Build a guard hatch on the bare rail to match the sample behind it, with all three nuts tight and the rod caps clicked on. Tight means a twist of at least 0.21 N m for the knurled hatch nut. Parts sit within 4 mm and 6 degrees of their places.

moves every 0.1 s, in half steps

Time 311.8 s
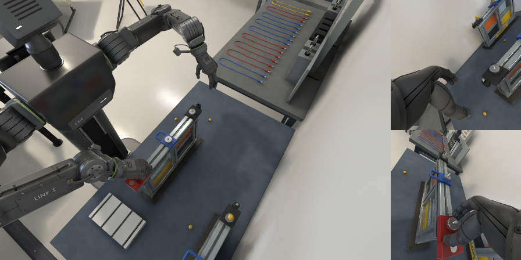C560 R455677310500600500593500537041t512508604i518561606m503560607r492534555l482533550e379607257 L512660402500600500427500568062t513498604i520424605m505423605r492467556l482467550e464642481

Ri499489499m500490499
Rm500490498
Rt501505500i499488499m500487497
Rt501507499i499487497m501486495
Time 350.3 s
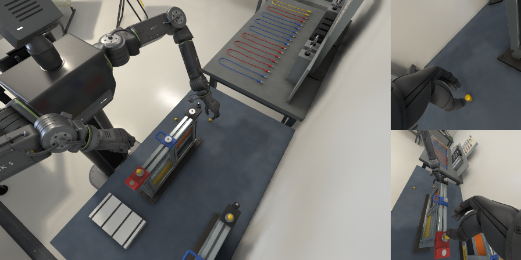C560 R447647320501600500590500545026t512520605i520558606m506559605r491534555l482533550e369597261 L525733410500600500417500555025t513480605i520442606m505442606r492467556l482467550e475641473

R496498501 L498502501
hold
hold
hold
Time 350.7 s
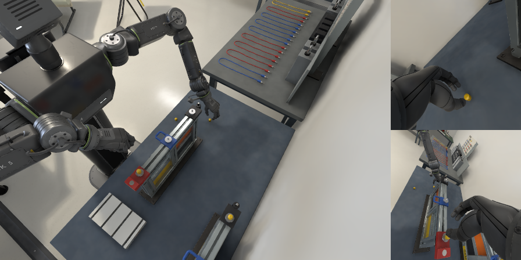C560 R446647320500600500590500544026t512520605i520558605m506559605r491534555l482533550e369596261 L525733410500600500417500555025t513480605i520442606m505442606r492467556l482467550e475641473

hold
hold
L496512499
L495528497
L495542497
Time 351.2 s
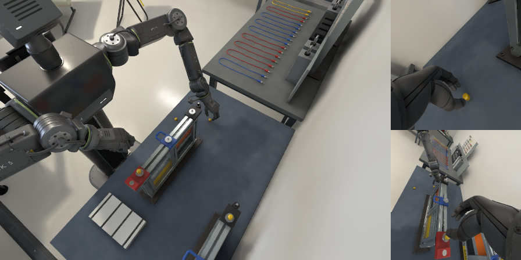C560 R446647320500600500590500544026t512520605i520558606m506559605r491534555l482533550e369596261 L524736410500600500417500555025t513480605i520442606m505442606r492467556l482467550e476642472

L498544499
L498530499
L496514501
hold
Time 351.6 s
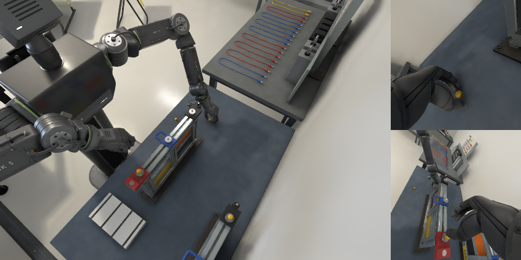C560 R446647320500600500590500544026t512520605i520558606m506559605r491534555l482533550e369596261 L524742410500600500417500555025t513480605i520442606m505442606r492467556l482467550e479644469

L498498501
hold
Lt500496500i500504500m500503500
Lt500494500i500506500m500506500
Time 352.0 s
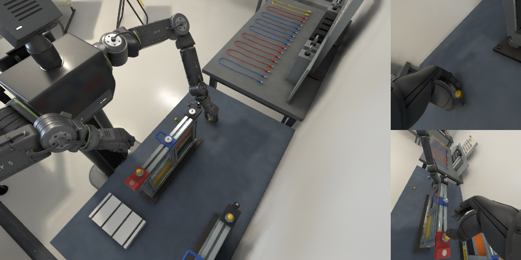C560 R446647320500600500590500544026t512520605i520558606m506559605r491534555l482533550e369596261 L524742410500600500417500555022t513478605i520444606m505443606r492467556l482467550e479645469

Lt500494500i500506500
Lt500495500i500506500m500506500
Lt500495500i500506500m500506500
Lt500495500i500506500m500506500
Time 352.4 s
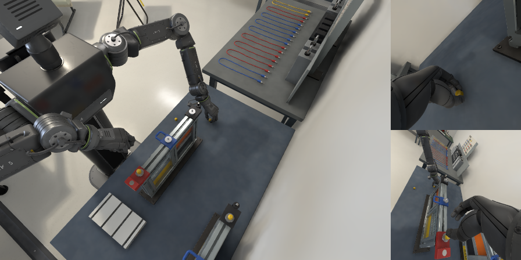C560 R446647320500600500590500544026t512520605i520558605m506559605r491534555l482533550e369596261 L524742410500600500417500555010t513473605i520451606m505450606r492467556l482467550e479645469

Lt500500499i500507499m500501499
Lt500495498i500503498m500503498l500500499
L498496501t500492497m500503498r500500498l500500498
L498478501t501492498i499500499
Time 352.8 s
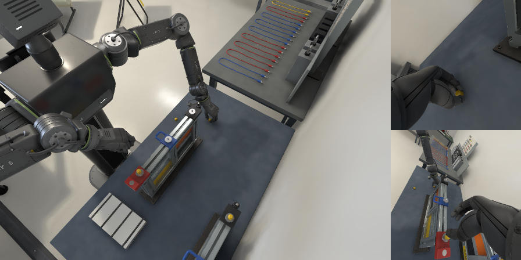C560 R446647320500600500590500544026t512520605i520558605m506559605r491534555l482533550e369596261 L524741410500600500417500555009t513473604i520452605m505451605r492467555l482467549e479644469

L498456499r500500497l501500498
L496420495t501494499i499502500l501500498
L495392489502504499500r500500498
L490368480502508499500
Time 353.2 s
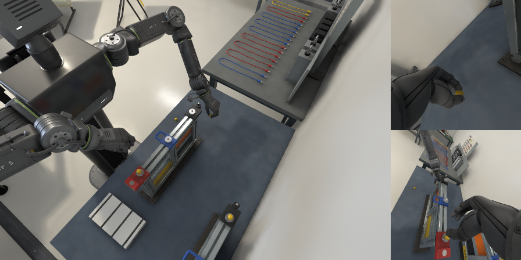C560 R446647320500600500590500544026t512520605i520558605m506559605r491534555l482533550e369596261 L524726409500600500417500556009t513472605i520451606m505450606r492467552l483467547e474640474

L486356471500512500500
L481350464500514500500t500494498i500504499r500499499l500499499
L480350458501518502500
L479350454501520502500
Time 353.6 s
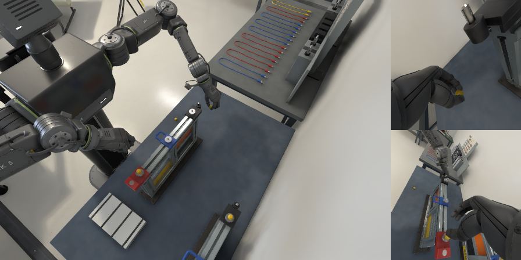C560 R446647320500600500590500544026t512520605i520558605m506559605r491534555l482533550e369596261 L521700402501600501422500563008t513472605i520452606m505450606r492466551l482466546e467637480

L478352450499522502500i499503499r500499499
L475356447500526500500
L470364444500530500500
L461388442501536502500
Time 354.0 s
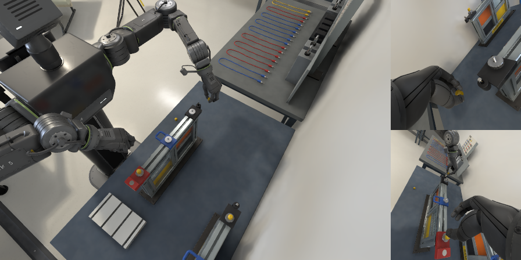C560 R446647320500600500590500544026t512520605i520558606m506559605r491534555l482533550e369596261 L517675393501600500434500575008t513472604i520452606m505450606r492465551l482466546e468635478

L450418441501538502500
L431450432501536502500
L417474428498530501500
Re500500500 L424498436498522501500e530486473
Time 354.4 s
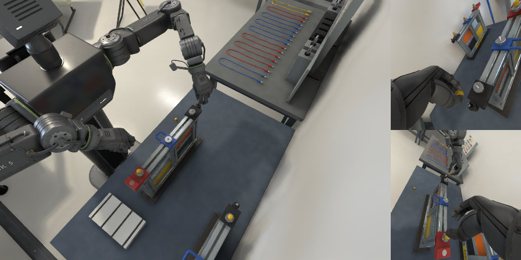C560 R446647320500600500590500544026t512520605i520558606m506559605r491534555l482533550e369596261 L505666381500600500451500587008t513472604i520452606m505450606r492465551l482466546e474633474

L441512454498514501500
L466512474
L485508490
hold
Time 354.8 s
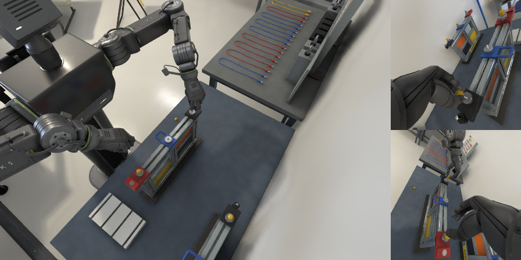C560 R446647320500600500590500544026t512520605i520558606m506559605r491534555l482533550e369596261 L500668376500600500455500589008t513472604i520452606m505450606r492465551l482466546e477632471

hold
hold
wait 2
L497504503498500494500
L497510503499500490500
